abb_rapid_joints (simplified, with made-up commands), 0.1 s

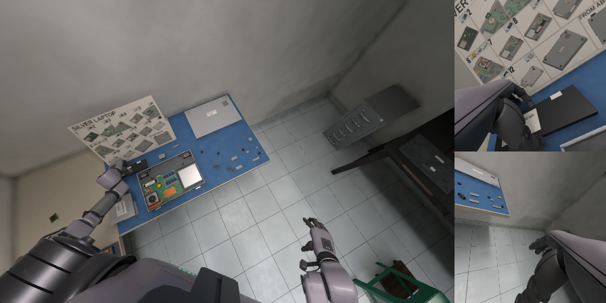R joints -52 27 136 1 -46 27, 230 -330 976, 0 0 -100, 100 0 0, 96, tips 15 -12 123, 26 105 124, 5 106 125, -16 106 122, -40 102 103. L joints -27 40 69 -4 -25 81, 240 654 817, 1 0 -100, -60 -80 -1, 34, tips 14 -11 124, 23 -77 125, 5 -44 69, -11 -40 62, -27 -38 56. Torso joints 622. Base. Head 19 69. Camera 213 18 1709, 34 12 -93, 32 -95 0
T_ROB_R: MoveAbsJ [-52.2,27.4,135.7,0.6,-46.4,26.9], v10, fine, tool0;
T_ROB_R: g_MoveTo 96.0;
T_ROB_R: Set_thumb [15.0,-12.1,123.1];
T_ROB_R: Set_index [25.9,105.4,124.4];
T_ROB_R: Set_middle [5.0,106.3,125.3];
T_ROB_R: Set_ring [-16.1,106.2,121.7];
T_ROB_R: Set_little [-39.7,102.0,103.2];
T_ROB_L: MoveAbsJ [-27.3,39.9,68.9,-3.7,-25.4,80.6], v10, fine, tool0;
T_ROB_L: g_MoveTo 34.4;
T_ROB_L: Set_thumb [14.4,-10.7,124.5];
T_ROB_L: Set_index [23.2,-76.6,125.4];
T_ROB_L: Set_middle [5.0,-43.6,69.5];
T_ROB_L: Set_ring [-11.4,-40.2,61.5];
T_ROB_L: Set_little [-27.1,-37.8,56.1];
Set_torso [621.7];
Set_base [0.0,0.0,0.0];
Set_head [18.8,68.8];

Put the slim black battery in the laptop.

T_ROB_R: MoveAbsJ [-52.1,27.3,135.7,0.7,-46.5,26.7], v10, fine, tool0;
T_ROB_L: MoveAbsJ [-28.5,40.9,70.4,-4.2,-25.8,82.1], v60, fine, tool0;
T_ROB_L: g_MoveTo 19.4;
T_ROB_L: Set_thumb [18.1,-44.4,117.5];
T_ROB_L: Set_index [20.2,-46.6,116.4];
T_ROB_L: Set_middle [5.0,-43.6,66.5];
T_ROB_L: Set_ring [-11.4,-40.2,58.5];
T_ROB_L: Set_little [-27.1,-37.8,54.1];
